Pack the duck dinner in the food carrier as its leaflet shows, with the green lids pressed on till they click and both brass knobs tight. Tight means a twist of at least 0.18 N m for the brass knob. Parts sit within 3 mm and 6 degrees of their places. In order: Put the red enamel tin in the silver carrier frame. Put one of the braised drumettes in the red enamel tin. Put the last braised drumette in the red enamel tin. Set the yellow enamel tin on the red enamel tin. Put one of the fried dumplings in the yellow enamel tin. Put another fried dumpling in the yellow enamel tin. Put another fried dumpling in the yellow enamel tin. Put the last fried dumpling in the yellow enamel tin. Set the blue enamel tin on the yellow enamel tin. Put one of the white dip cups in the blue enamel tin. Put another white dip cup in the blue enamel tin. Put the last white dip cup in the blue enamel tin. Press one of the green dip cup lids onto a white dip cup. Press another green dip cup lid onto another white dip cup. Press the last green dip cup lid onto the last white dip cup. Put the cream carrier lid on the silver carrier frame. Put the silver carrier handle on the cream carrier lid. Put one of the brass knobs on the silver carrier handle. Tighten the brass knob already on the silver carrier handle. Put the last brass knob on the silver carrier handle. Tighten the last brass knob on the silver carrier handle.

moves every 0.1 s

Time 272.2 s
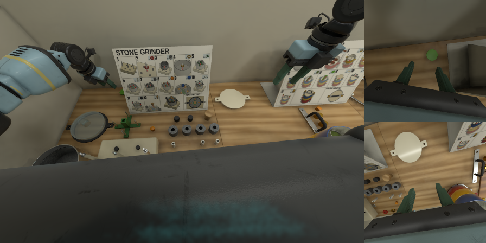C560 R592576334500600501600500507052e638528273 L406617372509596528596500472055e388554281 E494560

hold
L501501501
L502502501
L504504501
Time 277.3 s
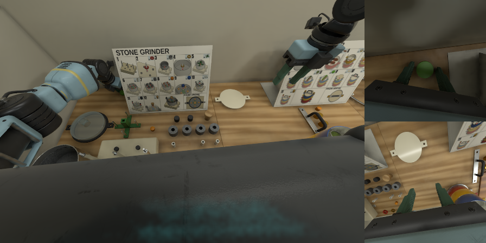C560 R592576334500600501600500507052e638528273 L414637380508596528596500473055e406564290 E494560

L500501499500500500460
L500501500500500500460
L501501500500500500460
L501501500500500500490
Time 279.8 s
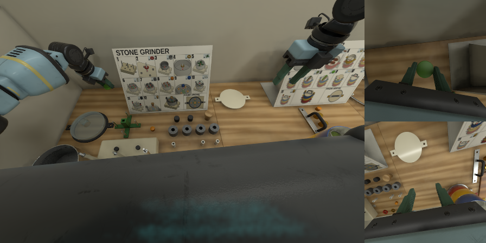C560 R592576334500600500600500507052e638528273 L405616371508596528596500473041e387554280 E494560

hold
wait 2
B496499500
B486498500
B471496500
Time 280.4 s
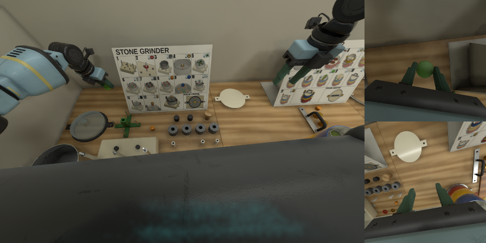C560 R592576334500600500600500507052e639528271 L405617370508596528596500473041e388554278 E494560

B457494500
B447493500
B442492500
B442492501
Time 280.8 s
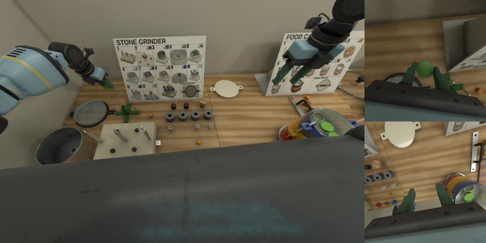C560 R592576334500600500600500507052e638528273 L405616371508596528596500473041e387554280 E494560

B447492501
B455494500
B467496500
B481497500
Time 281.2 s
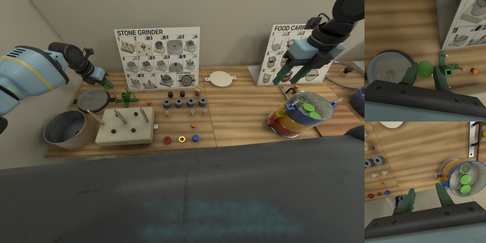C560 R592576335500600501600500507052e638528274 L405616371508596528596500473041e387554281 E494560

hold
B501498500
B502495500
B501491500
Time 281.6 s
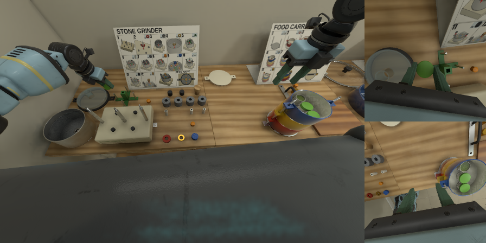C560 R592576334500600500600500507052e639528272 L405617371508596528596500473041e388554279 E494560

B499488500
B499485500
B499482500
B500479500
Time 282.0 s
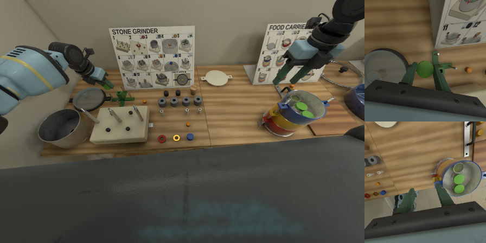C560 R592576334500600501600500507052e639528273 L405616371508596528596500473041e387554280 E494560

B500477499
B500474499
B500472500
B500470500
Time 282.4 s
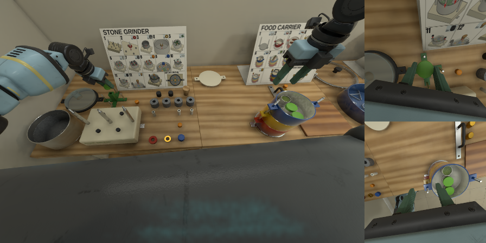C560 R592576334500600501600500507052e640528273 L405616371508596528596500473041e389554280 E494560

B500468500
B500466500
B500465500
B500464499
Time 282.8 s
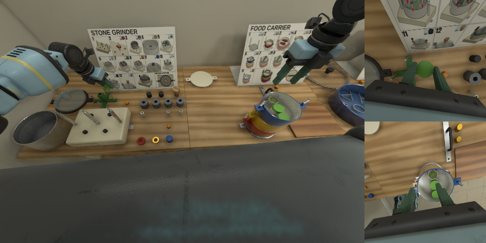C560 R592576334500600501600500507052e638528273 L405616371508596528596500473041e387554280 E494560

B500462499
B500461500
B500461500
B500460499
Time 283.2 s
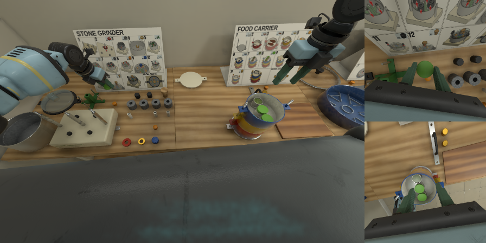C560 R592576334500600501600500507052e638528273 L405616371508596528596500473041e387554280 E494560

B500460499
B500461500
B500461500
B500461500
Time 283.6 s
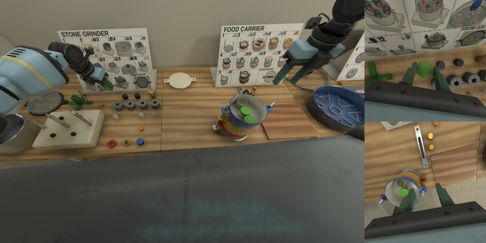C560 R592576334500600501600500507052e638528273 L405616371508596528596500473041e387554280 E494560

B500462500
B500463499
B500465499
B500467500
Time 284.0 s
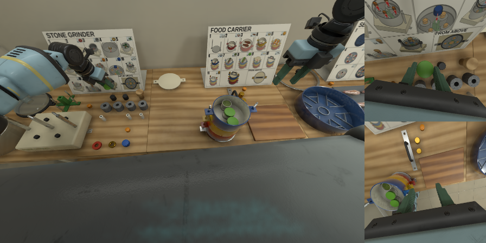C560 R592576334500600500600500507052e638528273 L405616371508596528596500473041e387554280 E494560

B500468500
B500470500
B500472500
B500474500
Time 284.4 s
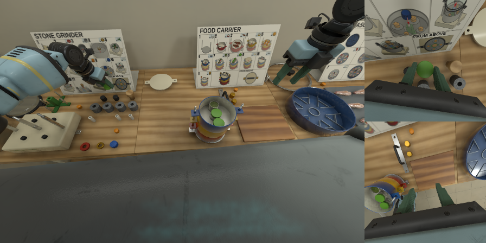C560 R592576334500600500600500507052e638528273 L405616371508596528596500473041e387554280 E494560

B500477499
B500480499
B500483500
B500485500
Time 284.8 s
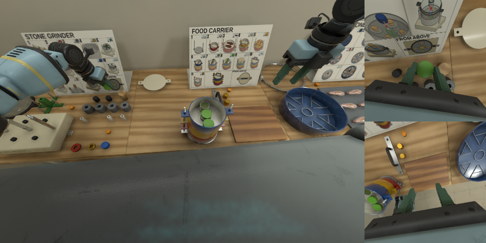C560 R592576334500600500600500507052e639528273 L405616371508596528596500473041e388554280 E494560

B500488500
B500491500
B500494500
hold
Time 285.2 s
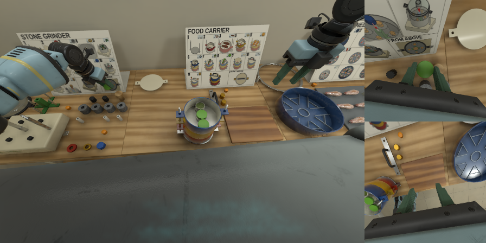C560 R592576334500600500600500507052e638528273 L405616371508596528596500473041e387554280 E494560

hold
hold
L505496497
L511492494500499500500
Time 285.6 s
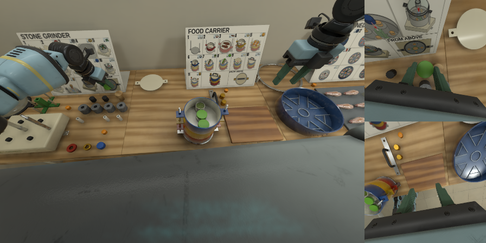C560 R592576334500600500600500507052e639528273 L406616370508596528596500473041e387553280 E494560

L518485491500498500500
L524481488500497500500
L530479485500497500500
L534479483500497500500
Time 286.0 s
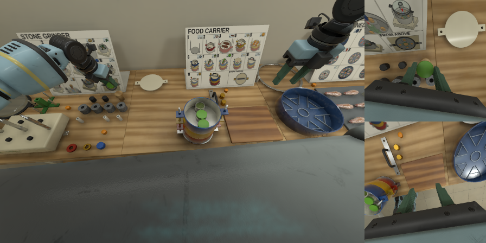C560 R592576334500600501600500507052e638528273 L416608365507596529597500477041e384550278 E494560

L534479483499497500500
L533480484499497500500e501489503
L536484484500497499500e504490505
L538488484500497500500
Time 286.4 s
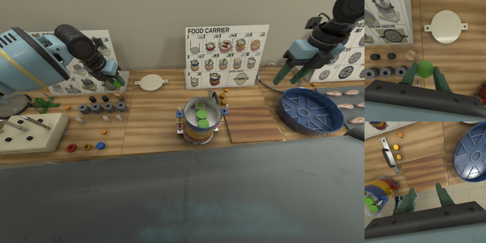C560 R592576334500600500600500507052e638528273 L431600358505596529598500481041e384546278 E494560

L539487486500497500500
L539488488499496500500
L539487489499496500500
L539487488500496500500
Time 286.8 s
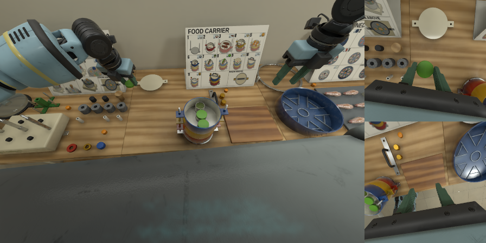C560 R592576334500600500600500507052e638528273 L447595353503596529599500487041e390545284 E494560

L538487487500496499500e517492513
L537488486500497499500e518491513
L538489487500497500500
L540490488500496500500
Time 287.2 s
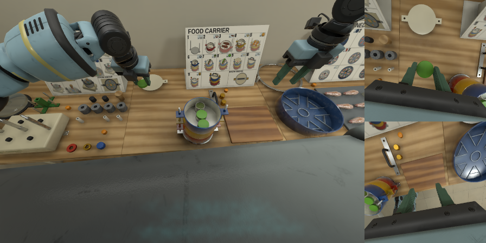C560 R592576334500600500600500507052e638528273 L464589347502596529600500492041e398542289 E494560

L540490487500496500500
L539489487500496500500
L538489487500497500500
L540491488500497500500e532491512
